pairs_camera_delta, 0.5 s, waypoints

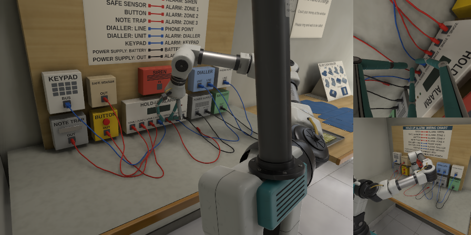R -41 13 1055, -22 74 63, -45 -65 61, 23, tips 0 -19 167, 15 9 199, -16 9 200. Base. Camera 495, 5 -92 -39

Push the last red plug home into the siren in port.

position x=+161 y=-12 z=+51 rotation rx=-0.9 ry=+13.3 rz=+5.4 grip=+1 thumb thumb_x=+0 thumb_y=+0 thumb_z=+0 index index_x=+0 index_y=+0 index_z=+0 middle middle_x=+0 middle_y=+0 middle_z=+0 | base forward=+0 left=+0 turn_left=+0.0
